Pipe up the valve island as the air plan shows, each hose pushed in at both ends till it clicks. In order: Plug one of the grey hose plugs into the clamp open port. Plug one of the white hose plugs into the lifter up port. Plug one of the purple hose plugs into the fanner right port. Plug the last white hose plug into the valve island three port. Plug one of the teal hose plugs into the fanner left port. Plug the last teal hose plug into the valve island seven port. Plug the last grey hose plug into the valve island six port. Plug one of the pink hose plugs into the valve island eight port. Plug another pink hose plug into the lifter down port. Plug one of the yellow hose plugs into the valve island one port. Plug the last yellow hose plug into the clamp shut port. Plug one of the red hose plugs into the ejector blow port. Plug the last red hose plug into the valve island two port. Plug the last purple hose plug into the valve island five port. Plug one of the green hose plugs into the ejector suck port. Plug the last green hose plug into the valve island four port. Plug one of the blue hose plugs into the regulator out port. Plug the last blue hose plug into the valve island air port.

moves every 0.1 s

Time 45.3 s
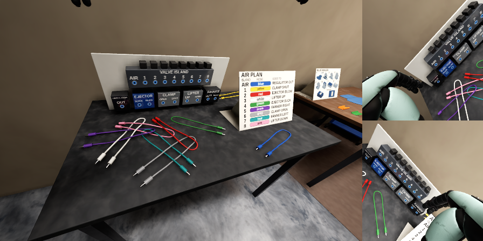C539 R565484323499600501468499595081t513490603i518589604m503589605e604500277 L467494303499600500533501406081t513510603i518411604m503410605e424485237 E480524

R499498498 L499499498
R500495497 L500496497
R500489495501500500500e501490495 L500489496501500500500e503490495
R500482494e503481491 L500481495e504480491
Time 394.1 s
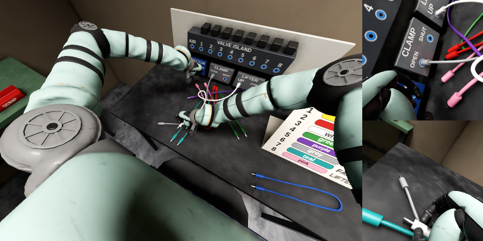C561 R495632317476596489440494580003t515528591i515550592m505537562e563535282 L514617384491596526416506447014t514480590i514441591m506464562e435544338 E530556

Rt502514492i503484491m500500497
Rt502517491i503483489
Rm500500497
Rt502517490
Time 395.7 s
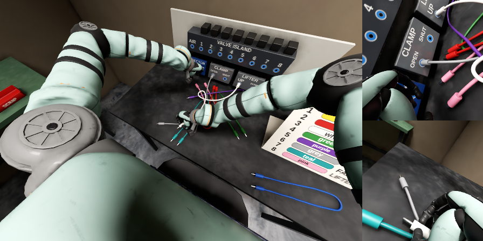C561 R495632317476596489440494580003t515527591i516548593m505538553e563535282 L514617384491596526416506447014t514480590i514441591m506464562e435544338 E530556

R500495499
R501492499
R503487499
R504482500501499500500
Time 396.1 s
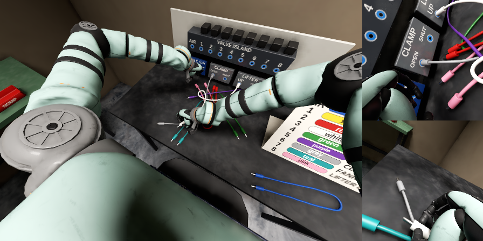C561 R496629317476596489440494580003t515527591i516548593m505538553e564532281 L514617384491596526416506447014t514480590i514441591m506464562e435544338 E530556

R505481500
R505481500500499501500
R503488499
hold
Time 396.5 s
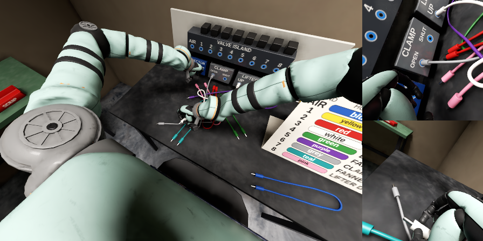C561 R497623317475596489439493579003t515527591i516548593m505538553e566527280 L514617384491596526416506447014t514480590i514441591m506464562e435544338 E530556

hold
hold
hold
hold
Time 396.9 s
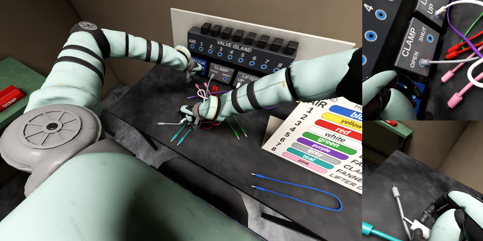C561 R497623317475596489439493579003t515527591i516548593m505538553e566527280 L514617384491596526416506447014t514480590i514441591m506464562e435544338 E530556

hold
hold
hold
hold
hold
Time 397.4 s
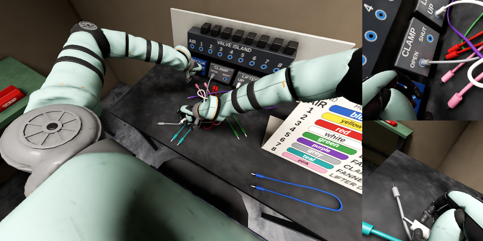C561 R497623317475596489439493579003t515527591i516548593m505538553e566527280 L514617384491596526416506447014t514480590i514441591m506464562e435544338 E530556

R501490499
R503480500
R504472501
R505466501500499500500
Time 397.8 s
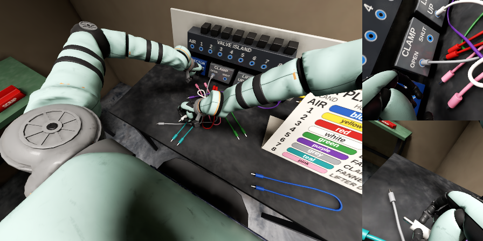C561 R498615318475596489439493579003t515527591i516548593m505538553e567521278 L514617384491596526416506447014t514480590i514441591m506464562e435544338 E530556

R506464500
R507464499500499500500t501511495i501489494
R508464498t502513494i502488493
R509464497500499500500t502514493i500487491
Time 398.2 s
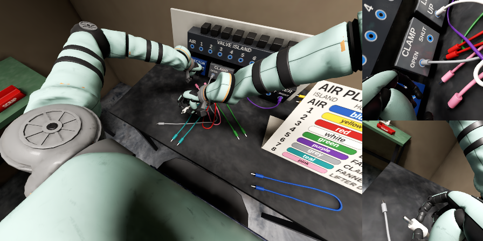C561 R501600318475596489438493578003t514527591i520547593m505538553e569508273 L514617384491596526416506447014t514480590i514441591m506464562e435544338 E530556

R512466495t503516491i498486489
R515468493500498500500t503517490i502484488
R517476491501493499500t502514492i502488492
R500500499500500500500t502514493
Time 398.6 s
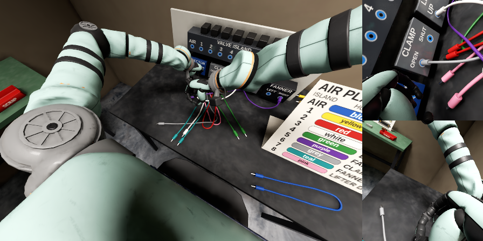C561 R508587316476596489434492574000t515533589i517541589m505538553e575498266 L514616384491596526416506447014t514480590i514441591m506464562e436544338 E530556

hold
Rt503515491i503487491
Ri503486490
hold
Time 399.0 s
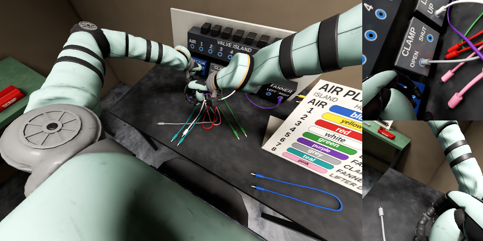C561 R505589317475596489437493577000t515534590i516541590m505538553e572500267 L514617384491596526416506447014t514480590i514441591m506464562e436544338 E530556

hold
R499503494500499500500t502512493i502490493m500500501
R495510490500497500500t501501498i500502498m500499504
R492517485500495500500t500491501i498513501m500499508
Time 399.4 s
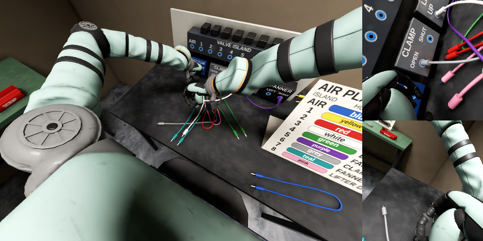C561 R504591315475596488435493576000t515533590i516542590m505537554e572501269 L514616384491596526416506447014t514480590i514441591m506464562e435544338 E530556

R491524481500494500500t500488502i498515501m500500505
R491527480500493500500i498512501m500500503
R491528480500493500500t499494500m500500502
R491529481500493500500i500502500m500500503
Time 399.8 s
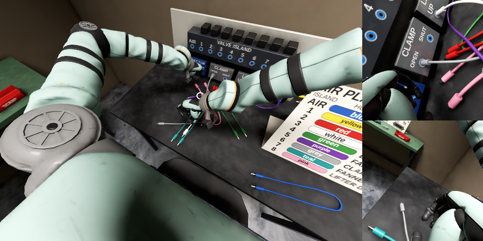C561 R500604307477596486428493569011t514522591i514556591m505537560e573511273 L514617384491596526416506447014t514480590i514441591m506464562e435544338 E530556

R492530483500492500500
R493531485500492500500
R493531486500493500500
R494529488500495500500
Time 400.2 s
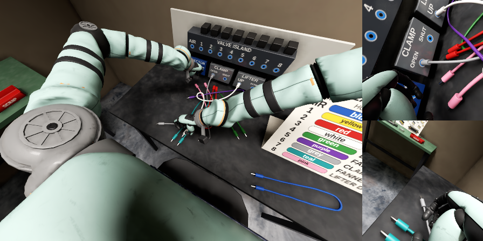C561 R497618300479596483420493560013t514521590i515557591m505537562e572524278 L514617384491596526416506447014t514480590i514441591m506464562e435544338 E530556

R496526490500496500500
R498522492
R498516494500499500500
R499509496
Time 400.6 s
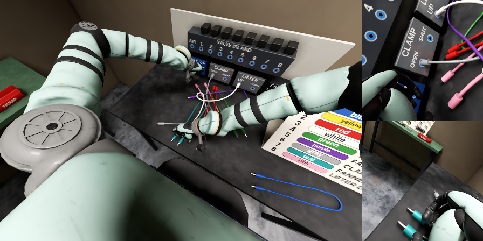C561 R495629297480596481418494556013t514521590i515557591m505537562e571534280 L514617384491596526416506447014t514480590i514441591m506464562e435544338 E530556

R500502498
hold
hold
R500499499
R500501499
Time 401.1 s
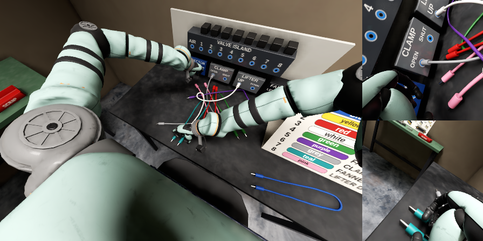C561 R495630297480596481418493556013t514521590i515557591m505537562e571535280 L514617384491596526416506447014t514480590i514441591m506464562e435544338 E530556

R500503498
R500504498
R500504499
R500504500
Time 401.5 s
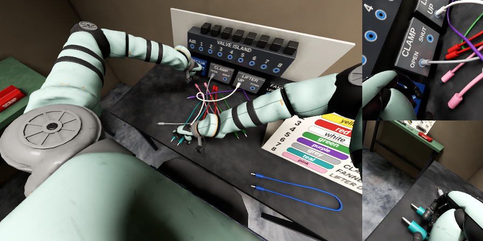C561 R495632297480596481417493556013t514521590i515557591m505537562e571537281 L514617384491596526416506447014t514480590i514441591m506464562e435544338 E530556

R500504499
R500503499
R500501499
R501498498i499501501
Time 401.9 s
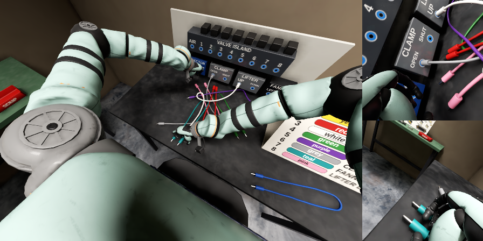C561 R495633298479596482418493556012t514521590i515556591m505537562e571539281 L514616384491596526416506447014t514480590i514441591m506464562e435544338 E530556

hold
R500499499
hold
hold
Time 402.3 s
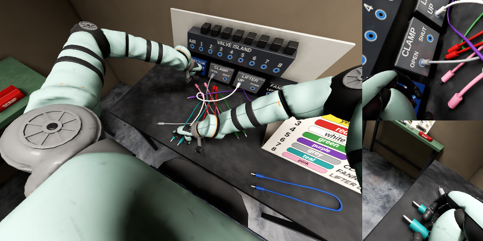C561 R495633297480596482418493556013t514521590i514557592m505537562e571538281 L514617384491596526416506447014t514480590i514441591m506464562e435544338 E530556

hold
hold
R504499497500499500500
R508499495500498500500
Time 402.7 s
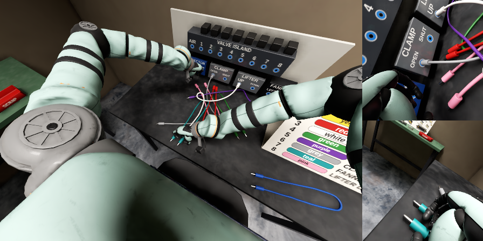C561 R496633297480596481417493556013t514521590i514557592m505537562e572538281 L514617384491596526416506447014t514480590i514441591m506464562e435544338 E530556

R512499494501497500500
R516499492501496500500
R517499491500495500500
R515499492499495500500
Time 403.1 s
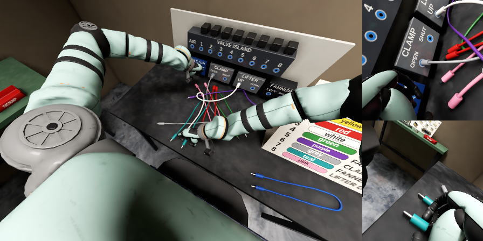C561 R502633294481596481414493551013t514521590i514558592m505537562e578538279 L514617384491596526416506447014t514480590i514441591m506464562e435544338 E530556

R511499494500496500500
R507499496500498500500
R503499497
hold
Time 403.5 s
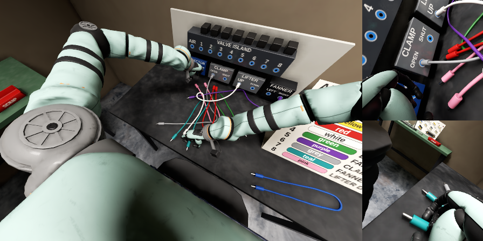C561 R505634293482596480412493547013t514521590i514558592m505537562e581539278 L514617384491596526416506447014t514480590i514441591m506464562e435544338 E530556

hold
hold
R500494499
R500489500500501500500
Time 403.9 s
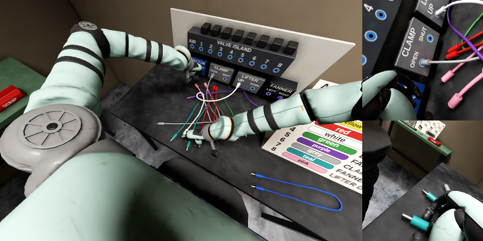C561 R505633293482596480412493548013t514521590i514558592m505537562e581538278 L514617384491596526416506447014t514480590i514441591m506464562e435544338 E530556

R499485503500502500500
R497485507500502500500
R497489512500502500500
R496493516500503500500
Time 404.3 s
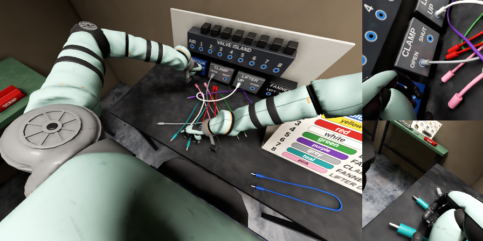C561 R504628296481596480414493550013t514521590i514558592m505537562e580533278 L514616384491596526416506447014t514480590i514441591m506464562e435544338 E530556

R495496517501503500500
R495499517501503500500
R495501515500503500500
R496501512500503500500
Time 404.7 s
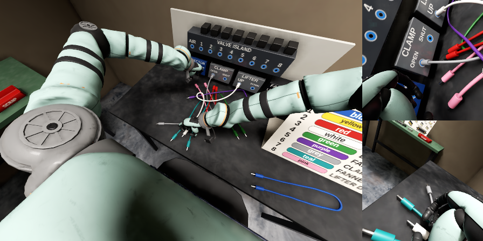C561 R502627304480596481416494554013t514521590i514558592m505537562e576534279 L514617384491596526416506447014t514480590i514441591m506464562e435544338 E530556

R497500509
R498500506501501500500
R499500503
hold
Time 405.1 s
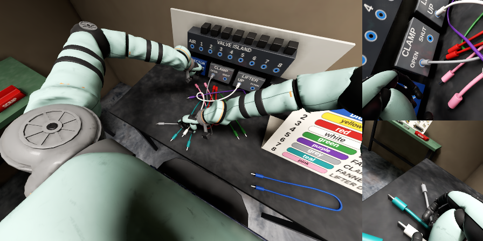C561 R501628308480596482417494556013t514521590i514558592m505537562e574535280 L514617384491596526416506447014t514480590i514441591m506464562e435544338 E530556

hold
R500503498499501499500t501502500i501498500
R499509498498501498500i501497499
R499511498498501497500i500498500
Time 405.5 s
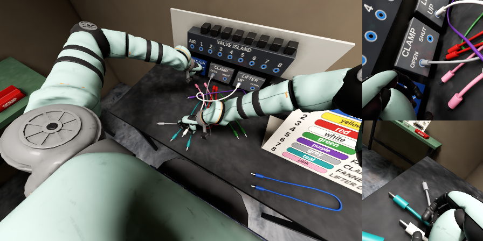C561 R500630308481596480418496557011t514523590i515556592m505537562e572536280 L514616384491596526416506447014t514480590i514441591m506464562e435544338 E530556

R499510498499502497500t500502499i500497499
R499505498t500501500i499500500
R500500498500500500500
R501499498i500501500
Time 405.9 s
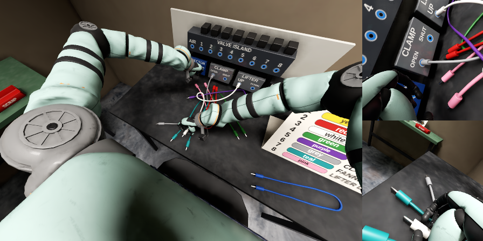C561 R500634307483596479418498558009t515524590i515555591m505537562e570537281 L514617384491596526416506447014t514480590i514441591m506464562e436544338 E530556

hold
hold
hold
R500499499
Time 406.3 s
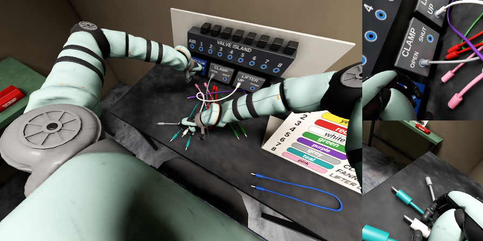C561 R500634307483596479418498558009t515524590i515555591m505537562e570537281 L514617384491596526416506447014t514480590i514441591m506464562e435544338 E530556

R500500499
Ri500500501
R500500498
R500501498t500499500
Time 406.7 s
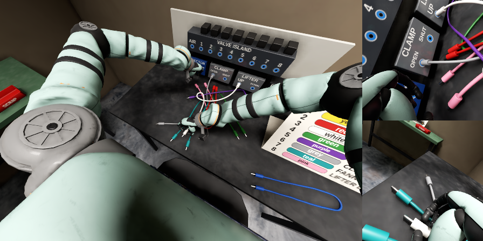C561 R500634307483596479418498558009t515524590i515555592m505537562e570537281 L514617384491596526416506447014t514480590i514441591m506464562e435544338 E530556

hold
R500501498
R500501498
R500498499
